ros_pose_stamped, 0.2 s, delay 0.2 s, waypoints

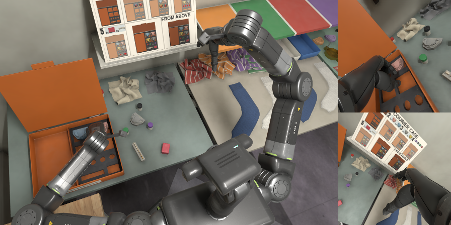R 471 -149 1306, 0 0 -100, 100 0 0, 96, tips 15 -12 123, 21 106 124, 4 106 125, -13 107 122, -28 104 102. L 484 275 889, 2 0 -100, -100 1 -2, 10, tips 15 -30 125, 16 -65 126, 6 -43 70, -10 -41 61, -21 -40 55. Base. Camera -26 212 1901, 46 -23 -86, -34 -94 7
right_pose: {position: {x: 0.4706, y: -0.1488, z: 1.3064}, orientation: {x: -0.707, y: -0.707, z: 0.002, w: 0.001}}
right_gripper: {position: 0.0960}
right_thumb: {thumb_x: 0.0149, thumb_y: -0.0120, thumb_z: 0.1231}
right_index: {index_x: 0.0211, index_y: 0.1056, index_z: 0.1242}
right_middle: {middle_x: 0.0039, middle_y: 0.1062, middle_z: 0.1253}
right_ring: {ring_x: -0.0125, ring_y: 0.1067, ring_z: 0.1216}
right_little: {little_x: -0.0281, little_y: 0.1044, little_z: 0.1022}
left_pose: {position: {x: 0.4836, y: 0.2745, z: 0.8894}, orientation: {x: -0.705, y: 0.709, z: -0.008, w: 0.009}}
left_gripper: {position: 0.0096}
left_thumb: {thumb_x: 0.0149, thumb_y: -0.0296, thumb_z: 0.1254}
left_index: {index_x: 0.0157, index_y: -0.0651, index_z: 0.1264}
left_middle: {middle_x: 0.0065, middle_y: -0.0434, middle_z: 0.0697}
left_ring: {ring_x: -0.0099, ring_y: -0.0406, ring_z: 0.0607}
left_little: {little_x: -0.0214, little_y: -0.0398, little_z: 0.0552}
base: {forward: 0.0000, left: 0.0000, turn_left: 0.000}

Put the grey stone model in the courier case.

right_pose: {position: {x: 0.4702, y: -0.1489, z: 1.3062}, orientation: {x: -0.708, y: -0.707, z: 0.000, w: 0.001}}
left_pose: {position: {x: 0.5011, y: 0.2385, z: 0.9075}, orientation: {x: -0.628, y: 0.778, z: -0.007, w: 0.006}}
left_gripper: {position: 0.0483}
left_thumb: {thumb_x: 0.0151, thumb_y: -0.0032, thumb_z: 0.1248}
left_index: {index_x: 0.0152, index_y: -0.0899, index_z: 0.1254}
left_middle: {middle_x: 0.0065, middle_y: -0.0437, middle_z: 0.0734}
left_ring: {ring_x: -0.0099, ring_y: -0.0404, ring_z: 0.0642}
left_little: {little_x: -0.0214, little_y: -0.0395, little_z: 0.0582}
